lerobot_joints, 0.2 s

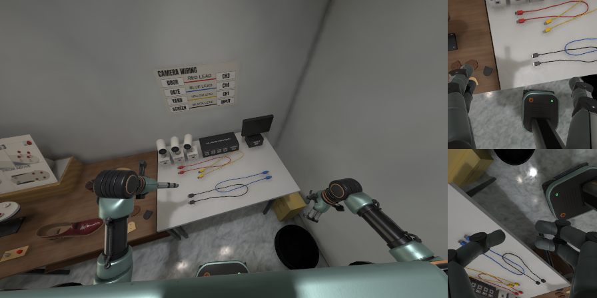R joints -18 49 105 53 -77 -146, 355 -408 192, 6 14 -99, -91 41 0, 36, tips 0 -30 130, 12 23 131, -12 23 131. L joints -5 7 138 6 -107 95, 423 247 359, 42 0 -91, 0 -100 0, 126, tips 0 75 145, 12 -74 147, -12 -74 147. Torso joints 931. Base. Camera 130 -8 909, 65 -4 -76, -6 -100 0
{"right_j1.pos": -18.3, "right_j2.pos": 48.8, "right_j3.pos": 105.0, "right_j4.pos": 53.5, "right_j5.pos": -77.0, "right_j6.pos": -145.7, "right_grip.pos": 29, "right_thumb_x.pos": 0.0, "right_thumb_y.pos": -30.1, "right_thumb_z.pos": 130.2, "right_index_x.pos": 11.5, "right_index_y.pos": 23.0, "right_index_z.pos": 130.7, "right_middle_x.pos": -11.5, "right_middle_y.pos": 23.0, "right_middle_z.pos": 130.7, "left_j1.pos": -5.3, "left_j2.pos": 6.8, "left_j3.pos": 138.1, "left_j4.pos": 6.2, "left_j5.pos": -107.4, "left_j6.pos": 95.3, "left_grip.pos": 100, "left_thumb_x.pos": 0.0, "left_thumb_y.pos": 75.1, "left_thumb_z.pos": 145.4, "left_index_x.pos": 11.5, "left_index_y.pos": -74.0, "left_index_z.pos": 146.6, "left_middle_x.pos": -11.5, "left_middle_y.pos": -74.0, "left_middle_z.pos": 146.6, "t1.pos": 930.7, "forward.pos": 0.0, "left.pos": 0.0, "turn_left.pos": 0.0}

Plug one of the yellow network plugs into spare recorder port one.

{"right_j1.pos": -18.2, "right_j2.pos": 48.7, "right_j3.pos": 105.0, "right_j4.pos": 53.4, "right_j5.pos": -77.1, "right_j6.pos": -145.7, "right_grip.pos": 24, "right_thumb_x.pos": 0.0, "right_thumb_y.pos": -25.3, "right_thumb_z.pos": 129.5, "right_index_x.pos": 11.5, "right_index_y.pos": 21.6, "right_index_z.pos": 130.8, "right_middle_x.pos": -11.5, "right_middle_y.pos": 21.6, "right_middle_z.pos": 130.8, "left_j1.pos": -5.2, "left_j2.pos": 6.3, "left_j3.pos": 138.1, "left_j4.pos": 5.8, "left_j5.pos": -107.6, "left_j6.pos": 94.9, "left_grip.pos": 100, "left_thumb_x.pos": 0.0, "left_thumb_y.pos": 75.2, "left_thumb_z.pos": 145.4, "left_index_x.pos": 11.5, "left_index_y.pos": -74.1, "left_index_z.pos": 146.5, "left_middle_x.pos": -11.5, "left_middle_y.pos": -74.1, "left_middle_z.pos": 146.5, "t1.pos": 930.6, "forward.pos": 0.0, "left.pos": 0.0, "turn_left.pos": 0.0}
